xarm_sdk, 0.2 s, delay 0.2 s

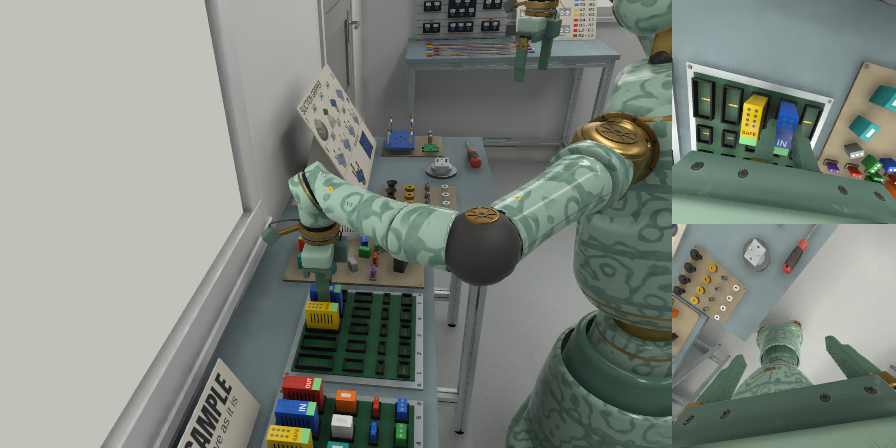R 393 -123 304, 0 0 -100, 0 -100 0, 110. L 412 555 54, 0 0 -100, 60 -80 1, 21. Base. Camera -103 999 621, 62 -58 -53, -71 -70 -6
right.set_servo_cartesian([392.7, -122.7, 304.1, -180.0, 0.1, 0.0])
right.set_gripper_position(850)
left.set_servo_cartesian([412.0, 554.6, 54.1, 179.6, 0.0, 37.1])
left.set_gripper_position(161)
base.move(0.0, 0.0, 0.0)

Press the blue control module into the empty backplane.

right.set_servo_cartesian([392.9, -122.4, 304.1, -180.0, 0.1, 0.0])
left.set_servo_cartesian([411.9, 555.2, 37.6, 179.7, 0.0, 36.5])
left.set_gripper_position(0)
base.move(0.1, 0.2, 0.0)
